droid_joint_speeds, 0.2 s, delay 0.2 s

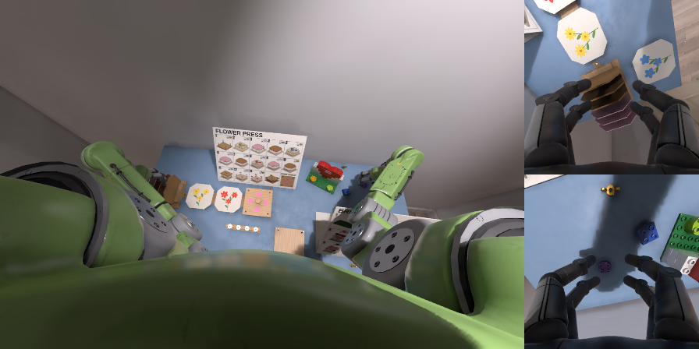R joints 37 18 14 58 144 111 31, 463 -483 859, -1 1 -100, 24 97 1, 39, tips 18 -29 146, 18 26 145, -18 26 145, -18 -26 145. L joints 53 -28 64 75 58 -146 -21, 292 472 992, -1 0 -100, -89 45 0, 58, tips 19 37 146, 18 -37 147, -18 -37 147, -18 37 146. Torso joints 842. Base. Camera 93 5 1666, 41 5 -91, 11 -99 0

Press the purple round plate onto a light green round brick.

[0.01, 0.12, -0.09, -0.14, 0.07, -0.15, 0.05, 0.62, 0.000, 0.000, 0.000, 0.000, 0.000, 0.000, 0.000, 0.000, 0.000, 0.000, 0.000, 0.000, 0.00, 0.00, 0.00, 0.00, 0.00, 0.00, 0.00, 0.54, 0.000, 0.000, 0.000, 0.000, 0.000, 0.000, 0.000, 0.000, 0.000, 0.000, 0.000, 0.000, 0.000, 0.000, 0.000, 0.00]
